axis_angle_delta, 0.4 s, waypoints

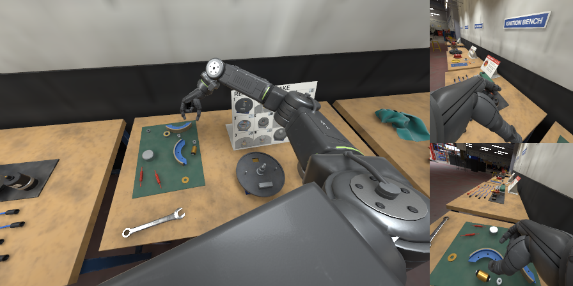R 547 -102 231, -41 23 -88, 50 87 0, 25, tips 13 14 104, 13 65 105, 5 36 62, -9 34 56, -18 32 50. L 366 411 472, 65 -36 -67, -51 -86 -3, 81, tips 13 10 103, 18 -89 104, 3 -89 105, -11 -90 102, -24 -88 86. Base. Head -23 54. Camera 120 -27 646, 53 -23 -81, -39 -92 0

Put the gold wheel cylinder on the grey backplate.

right position: -0.3 0.7 -15.0; rotation: -0.24 -0.40 0.89 0.6; gripper: 2.5; thumb: 0.0 0.0 0.0; index: 0.0 0.1 0.0; middle: 0.0 0.0 0.0; ring: 0.0 0.0 0.0; little: 0.0 0.0 0.0
left position: 0.0 0.0 0.0; rotation: 0.67 -0.74 0.01 0.1
base: 0.0 0.0 0.0
